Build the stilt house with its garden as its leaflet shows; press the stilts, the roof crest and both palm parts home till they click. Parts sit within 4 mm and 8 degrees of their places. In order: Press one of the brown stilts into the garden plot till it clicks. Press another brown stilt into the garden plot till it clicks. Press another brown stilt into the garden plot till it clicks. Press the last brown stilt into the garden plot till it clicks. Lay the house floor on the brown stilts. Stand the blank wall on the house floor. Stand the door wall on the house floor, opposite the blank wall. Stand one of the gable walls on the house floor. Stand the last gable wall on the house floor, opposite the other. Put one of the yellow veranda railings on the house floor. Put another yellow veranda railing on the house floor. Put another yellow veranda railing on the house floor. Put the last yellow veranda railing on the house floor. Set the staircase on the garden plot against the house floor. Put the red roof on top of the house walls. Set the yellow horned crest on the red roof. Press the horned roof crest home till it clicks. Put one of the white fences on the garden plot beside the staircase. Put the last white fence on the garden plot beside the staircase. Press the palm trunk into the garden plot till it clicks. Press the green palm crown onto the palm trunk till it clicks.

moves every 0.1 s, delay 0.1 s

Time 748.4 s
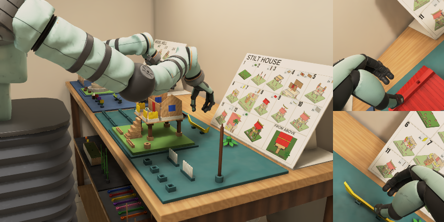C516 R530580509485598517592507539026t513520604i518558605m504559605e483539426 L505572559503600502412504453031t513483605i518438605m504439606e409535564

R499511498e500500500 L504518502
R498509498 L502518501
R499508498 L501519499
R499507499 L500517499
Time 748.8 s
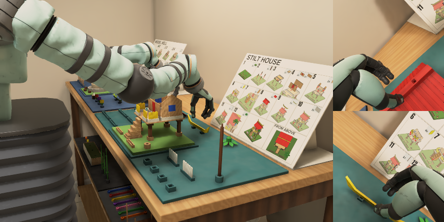C516 R529585509486598517592507539026t513520604i518559605m504559605e483540426 L507580561503600502412504452031t513483605i518438605m504439606e410538561

R498505499 L499514499
R499504498 L499511499
R499503498 L499507499
R499501499 L499503499
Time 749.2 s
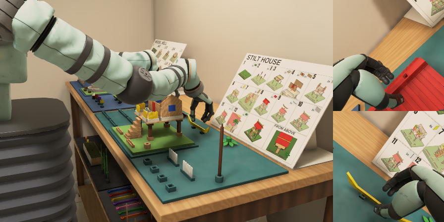C516 R529589509485598517592507539026t513520604i518559605m504559605e482541427 L507587561503600502412504452031t513483605i518438605m504439606e410541559

hold
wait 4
L500498498
hold
hold
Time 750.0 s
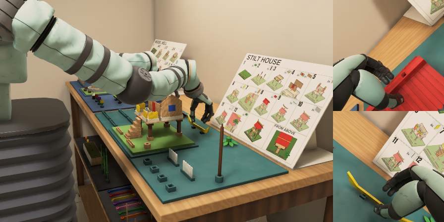C516 R529589509486598517592507539026t513520604i518559605m504559605e482541427 L507588561503600503412504452031t513483605i518438605m504439606e410541559

hold
R499502498t500501500i500501500 L499498499t500497500i500501500m500502500
R499506498t500505499i500498500m500499500 L499498500t500493499i500504499m500503499
R499508499500500501500t500502500i500499500m500498500 Lt500499500i500502500m500501500
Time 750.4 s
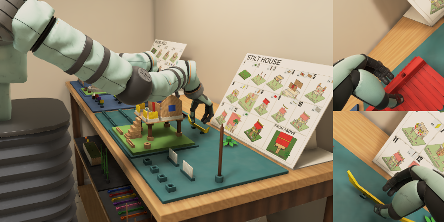C516 R529590509486598517592507539026t513520604i518559605m504559605e482541427 L507588561503600503412504452029t513481605i518439605m504440606e410541559

R499508499i500501500m500499500 L499498500t500496499i500503500m500502499
R499506499t500504500i500498500m500499500 Lt500501500i500500501m500501500
R498504499t500499500i500499500 Lt500498500i500501500
Rt500503499i500498500m500499500 Lt500495499i500503499m500502500
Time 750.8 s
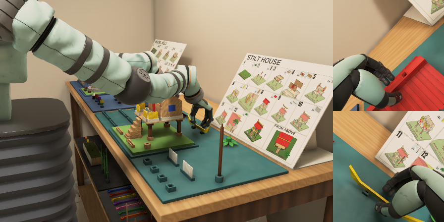C516 R529594509485597517592508539020t513524604i518557605m504557605e481541428 L507588561503600503412504452024t513478604i518441605m504442605e410541559

R499499498t500499500m500498500 Lt500501500i500501500m499500500
Rt500502500m500499500 Lt500500501i500502500m500502500
Rt500505499i500498499 Lt500499500i500501500m500501500
Rt500502500i500497500m500497500 Lt500500501
Ri500499500m500499500 Lt500497500i500502500m500501500
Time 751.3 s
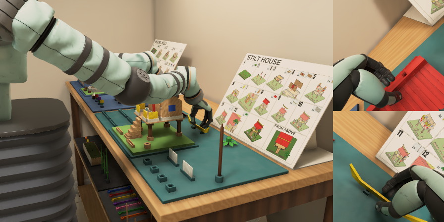C516 R529594509485597517592508539016t513527604i518555604m504556605e481541428 L507588561503600503412504452020t513476604i518444605m504444605e410541559

Rt500503499i500498500m500498499 Lt500501500i500501500
Rt500500501i500498501m500498501
Rt500501500i499500500m500499500 Li500499500
Rt500498501i500500501
Rt500501500i500498500m500499500 Lt500498500i500502500m500502500
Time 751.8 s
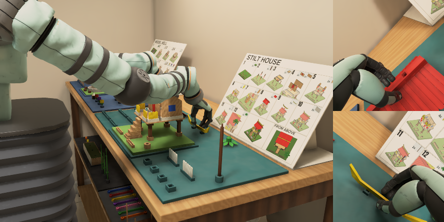C516 R529594509485597517592508539013t513527604i518554606m504553605e481541428 L507588561503600503412504452020t513477604i518444605m504445605e410541559

Rt500505499i500495499m500498500 Lt500495500i500504500m500505500
Rt500504500i500495500m500496500
Ri500496500m500495500 Lt500496500i500504500m500505500
Rt500502500i500496500m500495500 Lt500496500i500504500m500505500
Rt500503500i500495500m500495500 Lt500499500i500504500m500505500
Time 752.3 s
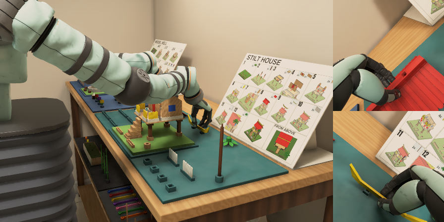C516 R529594509485597517592508539005t513531604i518549605m504550605e481541428 L507588561503600503412504452011t513473604i518448605m504449605e410541559

Rt500503500i500495500m500495500 L499499499i499500500m500501500
Rt500498500i500498500m500497500 Lt500494498i500502499m500501499
Rt500503499i500498499m500500499 Lt501490497i500504498m500502498
Rt500508497i500496498m500499498 Lm500503498
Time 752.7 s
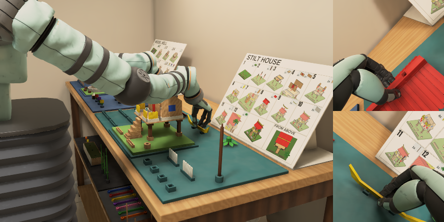C516 R529594509485597517592508539002t513530605i518545606m504545606e481541428 L507588561503600503412504452009t513472604i518450605m503450606e410541559

Rt501509497
Ri499495498m500498499
Ri499495498m500497499
hold
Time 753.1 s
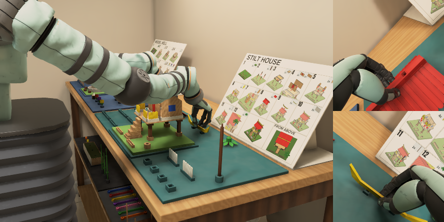C516 R529594509485597517592508539001t513532604i518545605m504546605e481541428 L507588561503600503412504452008t513471604i518451605m503451605e410541559

hold
R499497499 L499497499
R499496499 L499495499
R499495499 L499494499
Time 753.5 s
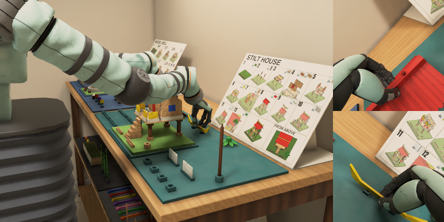C516 R529594509485597517592508539000t513532604i517545605m503546605e481541428 L507588561503600503412504452008t513471604i518450605m503451605e410541559

R499494499 L499494499
R499493499 L499493499
R499491499 L499491499
R499490499 L500490499
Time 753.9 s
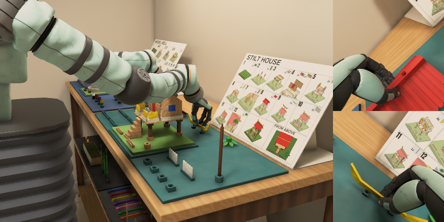C516 R529592509485597517592508539000t513532604i517545605m503545605e481541428 L507586561503600503412504452008t513471604i518450605m503451605e410540560

R500490498 L500489498
R500490498 L500490498
R499492499 L499491499
R499495499 L499494499
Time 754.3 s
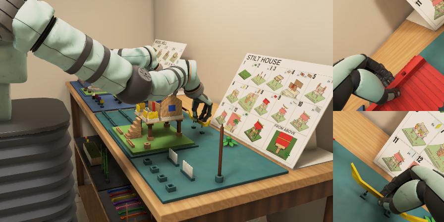C516 R529588509485597517592508539000t513532604i517545605m503545605e482540427 L507582561503600503412504452008t513471604i518450605m503451605e410539561

hold
hold
hold
R499493498 L499493498
